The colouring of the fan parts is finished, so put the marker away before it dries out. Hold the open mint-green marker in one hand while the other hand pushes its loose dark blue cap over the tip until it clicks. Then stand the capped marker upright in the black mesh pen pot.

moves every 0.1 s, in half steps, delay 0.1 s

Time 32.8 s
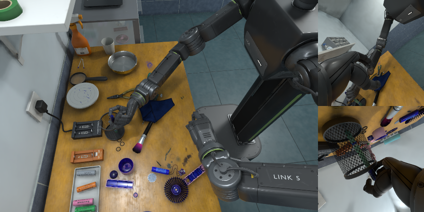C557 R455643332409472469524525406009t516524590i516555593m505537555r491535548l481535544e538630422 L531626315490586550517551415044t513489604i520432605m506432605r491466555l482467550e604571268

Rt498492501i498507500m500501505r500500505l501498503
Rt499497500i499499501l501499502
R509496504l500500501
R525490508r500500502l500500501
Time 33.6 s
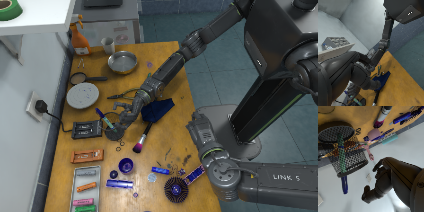C557 R462640333409473469525525406029t513511591i513568591m505537562r492534556l482533550e543640427 L530626315490586550517551415044t513489604i520432605m506432605r491466555l482467550e604571268

R581438535499502502500e570564509
R571442529e547540515
R558450525e527524516
R545462515e514514513
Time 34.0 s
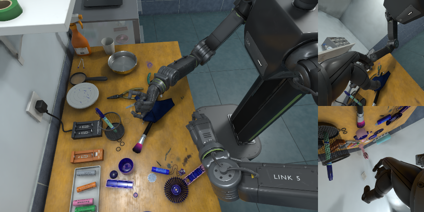C557 R476629339409473469524526407029t513511591i513568591m505537562r492534556l482533550e556653430 L531626315490586550517551416044t513489604i520432605m506432605r491466555l482467550e604571268

R531474509e508508508
R519484503e503502503
hold
hold
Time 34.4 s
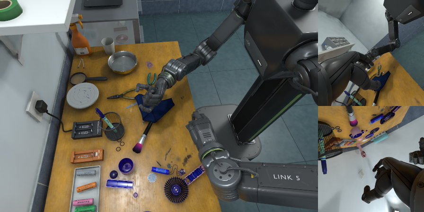C557 R482624341409472469524525406029t513511591i513568591m505537562r492534556l482533550e558655432 L531626315490586550517551415044t513489604i520432605m506432605r491466555l482467550e604571268

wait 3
R500500502
hold
hold
R500498502
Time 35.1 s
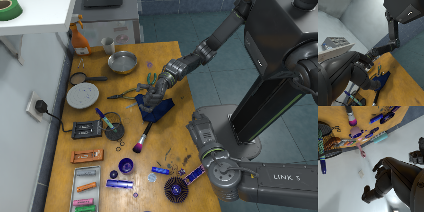C557 R482624341409472469524525406029t513511591i513568591m505537562r492534556l482533550e558655432 L531626315490586550517551415044t513489604i520432605m506432605r491466555l482467550e604571268

hold
hold
hold
hold
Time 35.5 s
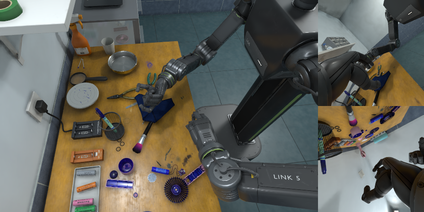C557 R482624341409472469524525406029t513511591i513568591m505537562r492534556l482533550e558655432 L531626315490586550517551415044t513489604i520432605m506432605r491466555l482467550e604571268

hold
hold
hold
hold
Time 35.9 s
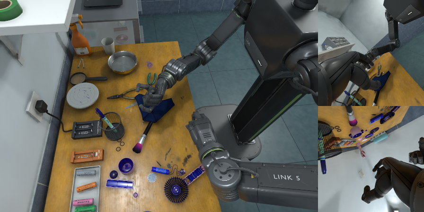C557 R482624341409472469524525406029t513511591i513568591m505537562r492534556l482533550e558655432 L531626315490586550517551415044t513489604i520432605m506432605r491466555l482467550e604571268

done
